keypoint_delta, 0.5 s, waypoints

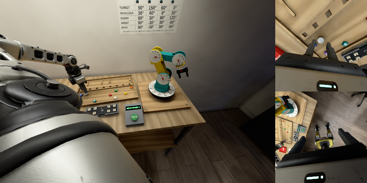R 284 -57 144, 0 100 0, 71 0 -71, 110. L -366 421 465, 0 100 -1, 77 0 -64, 36. Base. Head 45 43. Camera 479, 0 68 73, 100 0 0

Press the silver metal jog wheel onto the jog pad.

R499500500 L499508500500500500499500500 B500500500 E497499
